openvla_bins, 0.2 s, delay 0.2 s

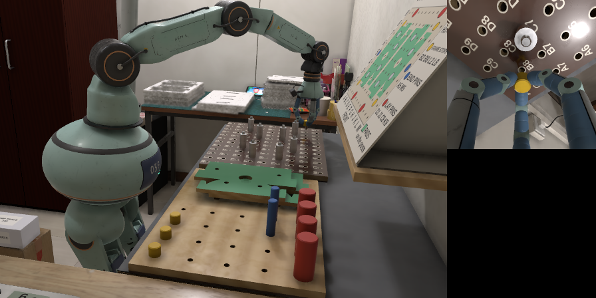R 307 -101 1480, -4 95 32, -12 -32 94, 15, tips 0 -15 146, 14 8 146, -13 7 146. Base. Camera 1311, 3 -95 -32

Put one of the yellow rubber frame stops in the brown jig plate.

128 128 128 128 128 128 0 128 128 128 128 128 128 128 128 128 128 128 128
